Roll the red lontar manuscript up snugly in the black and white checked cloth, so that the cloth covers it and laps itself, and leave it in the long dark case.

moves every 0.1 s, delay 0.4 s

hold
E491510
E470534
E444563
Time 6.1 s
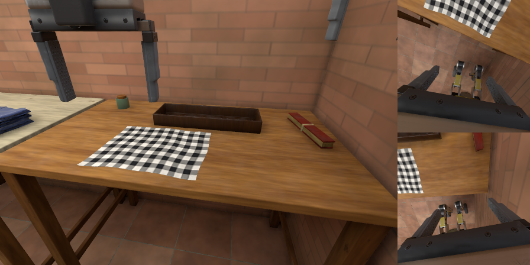C527 R574501341500600500600500498110e554481280 L472520316500600500600500498110e420478268 E501527

E428582
E431579
E452555
hold
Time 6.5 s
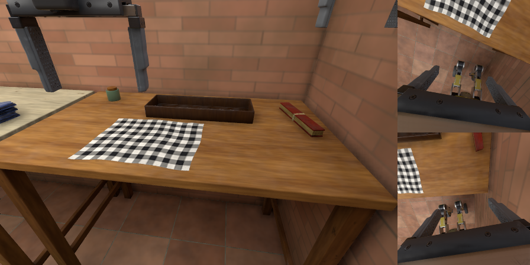C532 R566500345500600500600500505110e550479284 L467518314500600500600500505110e417476263 E498532

hold
hold
hold
hold
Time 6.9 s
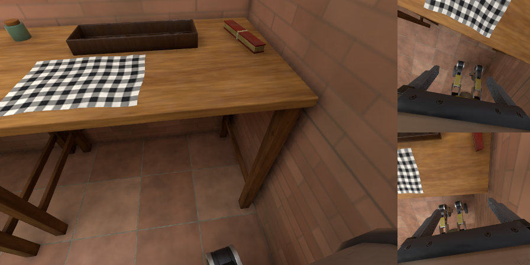C549 R534494361500600500595500531110e535474297 L446513304500600500595500531110e412471242 E482549

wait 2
R500497500e500497500 L500497500e500497500
R500490500e500490500 L500490500e500490500
R500483500e500483500 L500483500e500483500
R500477500e502480502 L500477500e501479500
R500473500e510478503 L500473500e502478500
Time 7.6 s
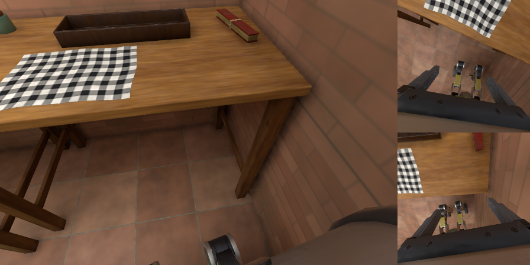C550 R531494362500600500594500533110e533473298 L445512303500600500594500533110e412470241 E481550

R500476500e508478502 L500475500e501479500
R500479500e502479500 L501479500e500480500
R499481500e499480500 L500481500e499480500
R500480500e499480500 L500481500e499480500
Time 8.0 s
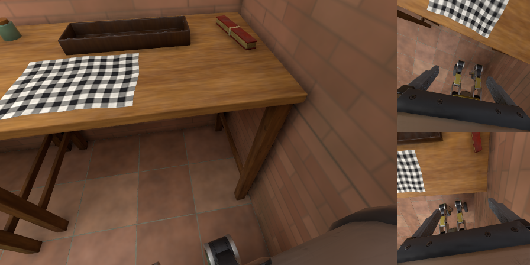C550 R531493361500600500595500533110e534475298 L445511304500600500594500533110e412471241 E481550

R501479500e500479500 L500480500e500480500
R500479500e500479500 L500479500e500479500
R500480500e499479500 L500480500e500479500
R500481500e497480500 L500481500e500479500
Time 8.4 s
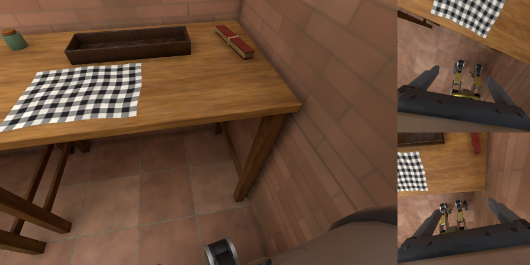C550 R531492361500600500594500533110e536474299 L445511303500600500594500533110e412471241 E481550

R500483500e493482499 L500483500e499480500
R499488500e491483497 L500488500e498483500
Re495490497
hold
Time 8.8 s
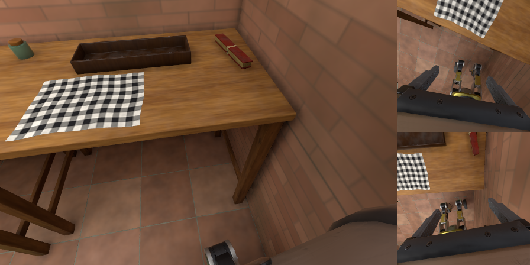C550 R532492361500600500594500533110e536473299 L445511303500600500594500533110e412470241 E481550

hold
hold
hold
B500500501
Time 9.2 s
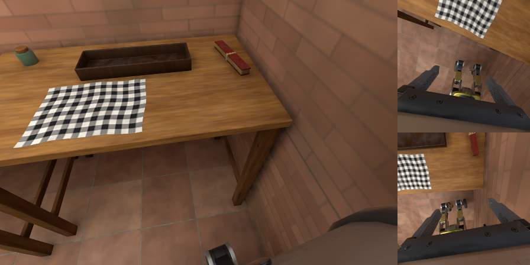C550 R531494362500600500594500533110e533473298 L445513303500600500594500533110e412470241 E481550

B502500507
B504500518
B507500530
R499500501 B510500542
R499500501 L499500500 B512501552
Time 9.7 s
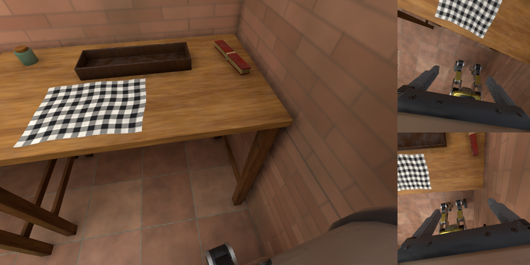C550 R531494361500600500594500533110e533473298 L445512303500600500594500533110e411470241 E481550

L499500500 B514501560
R498500500 B516501567
L499500499 B517501573
R499500500 B517501576
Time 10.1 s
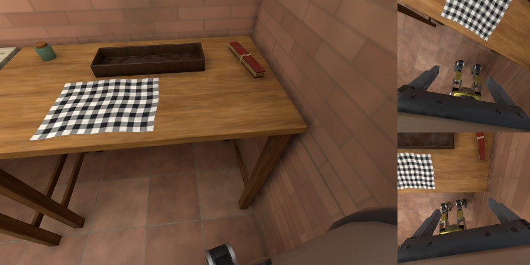C550 R531494362500600500594500533110e533473298 L445512303500600500594500533110e411470241 E481550

B518501578
B518501577
B517502574
B516502569
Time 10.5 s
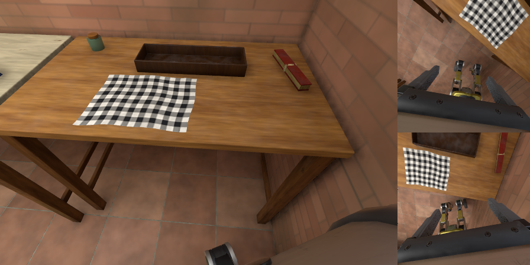C550 R531494362500600500594500533110e533474298 L445512303500600500594500533110e411470240 E481550

B515501563
B513500556
B510500546
L501499500 B508500535
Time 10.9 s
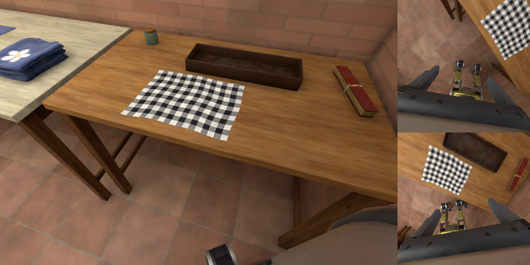C550 R531494362500600500594500533110e533474298 L444512303500600500594500533110e411470240 E481550

R501499499 B505500523
R502500500 L501500501 B503500511
R503500500 B502500498
L501500500 B506500485
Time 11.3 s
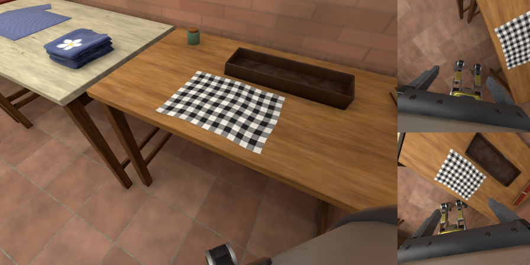C550 R531494362500600500594500533110e533474298 L444512303500600500594500533110e411470240 E481550

B512500471
L501500502 B518500457
R501501501 B523499446
L501500501 B527498437
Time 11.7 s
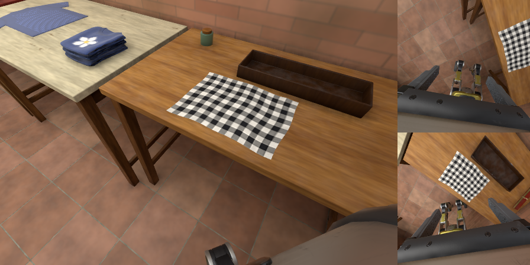C550 R531494362500600500594500533110e534474298 L445512303500600500594500533110e412470241 E481550

B529498431
B530498426
B531498425
B530498427
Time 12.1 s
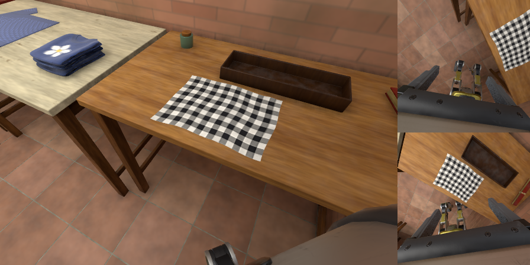C550 R532494362500600500594500533110e534473298 L445512304500600500594500533110e412470241 E481550

B528498432
B525498439
B522499448
B517500460
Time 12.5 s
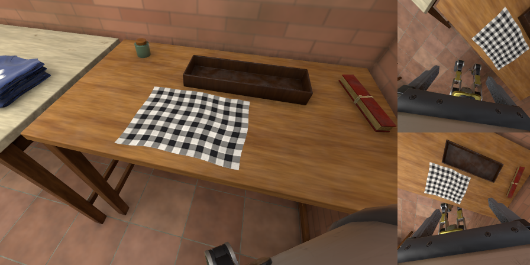C550 R532494361500600500594500533110e533473298 L445512304500600500594500533110e412470241 E481550

B511500473
R499499499 B505500487
R499499499 L499500498
hold
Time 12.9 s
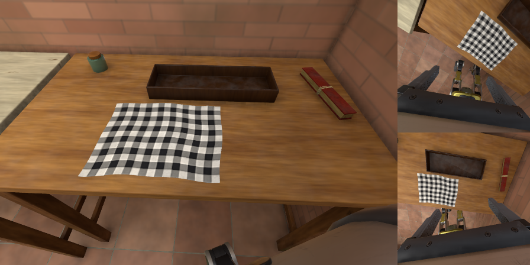C550 R532494361500600500594500533110e533473298 L445512304500600500594500533110e412470241 E481550

hold
hold
hold
R500500501
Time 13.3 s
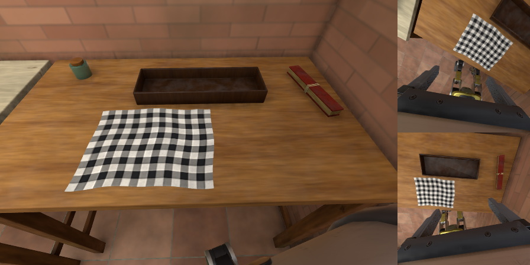C550 R532494362500600500594500533110e533473298 L445512304500600500594500533110e411470241 E481550

R502502503501500499500
R506506507502500497500
R509509512503500496500
R513512517504500494500
R518515520505499492500
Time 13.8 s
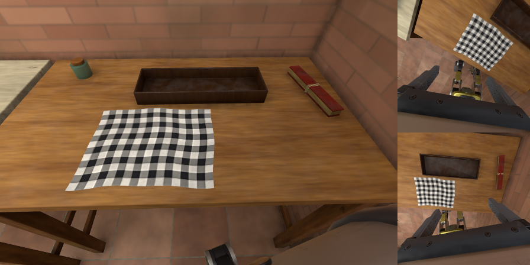C550 R531494362500600500594500533110e533474298 L445512303500600500594500533110e411470241 E481550

R522516523506499489500
R526517526507498487500
R531518528507497484500
R536517530507496481500
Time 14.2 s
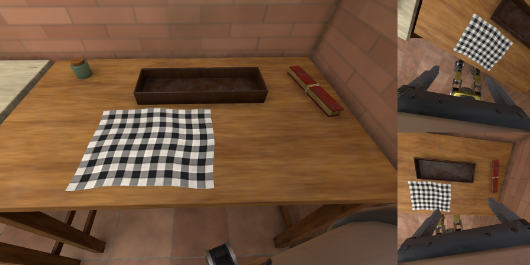C550 R535498367506600504594493533110e533475300 L445512303500600500594500533110e411470241 E481550

R540515530507494479500
R544512530506492476500
R547508529505490473500
R547503528503488470500e492515508
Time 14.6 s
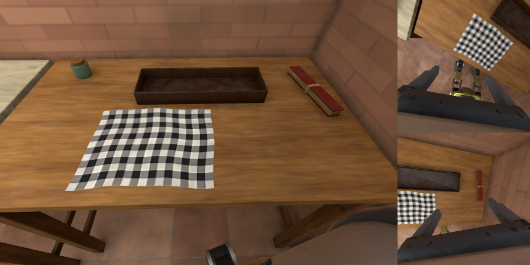C550 R547505378524596514590472534110e530479303 L445512303500600500594500533110e411470241 E481550

R546497527501487468500
R543493526498485465500
R538488525495483463500
R530485525492482462500
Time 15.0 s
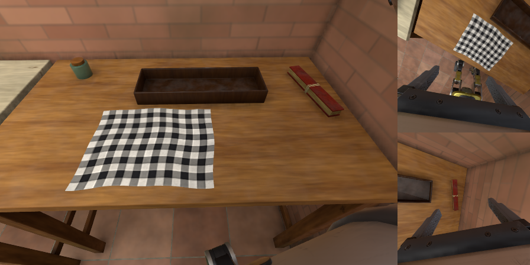C550 R565510390553581526570441539110e526486307 L445512303500600500594500533110e411470241 E481550

R522483525489481460500
R513483525486480459500
R503485525483479459500
R493490525480479459500
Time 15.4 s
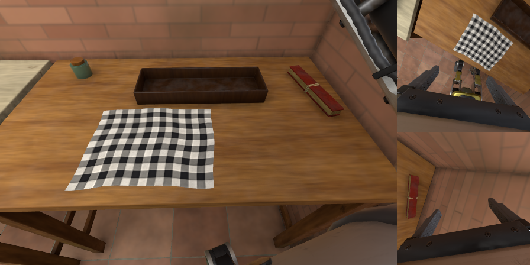C550 R582509400576552538531419550110e523493311 L445512303500600500594500533110e411470241 E481550

R486496524478480459500
R479504523477480460500
R474512520476480461500
R472520517476480464500
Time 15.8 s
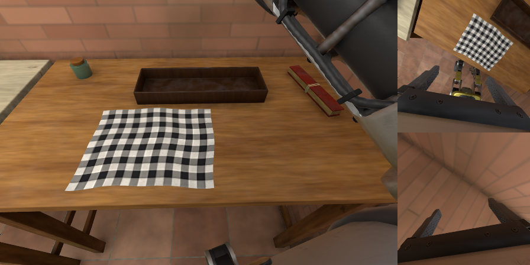C550 R590501413580509559459436565110e519503314 L445512303500600500594500533110e411470241 E481550

R472526514477480470500
R474529511479480477500e499512502
R478528507482480484500e501502501
R480524504486479491500e504497502
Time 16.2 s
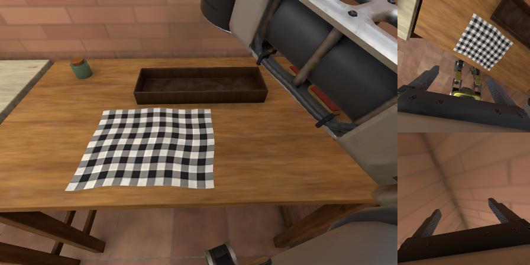C550 R582502422558490581418497558110e515515315 L445512303500600500594500533110e411470241 E481550

R481520501489479497500e506494503
R480514499492480501500e507489503
R480509497495480502500e508488503
R480505495497481503500e509487503
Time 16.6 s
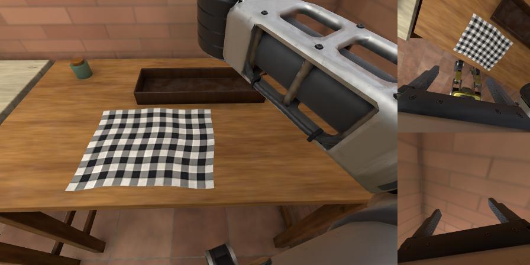C550 R572513427532500595413540530110e514521315 L445512303500600500594500533110e411470241 E481550

R481502493498482503500e508488502
R481500491499483503500e507491502
R483499491500485503500e507491502
R485497491501487503500e506491501
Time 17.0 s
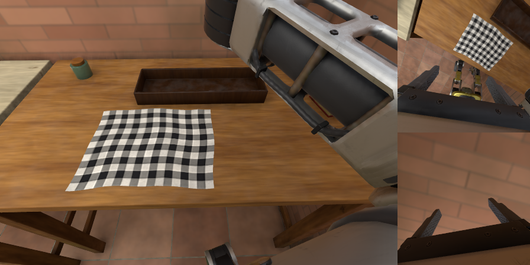C550 R562521427499514599411546493110e517518317 L445513303500600500594500533110e411470241 E481550

R487496492502489502500e505493501
R490496493502491502500e505494501
R492498494501492502500e504494500
R494498495501494501500
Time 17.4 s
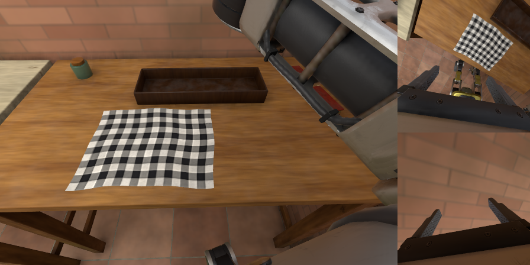C550 R554521423474515595414542470110e520513317 L445512303500600500594500533110e411470241 E481550

R496498497
R499499498500499500500
hold
R500500500
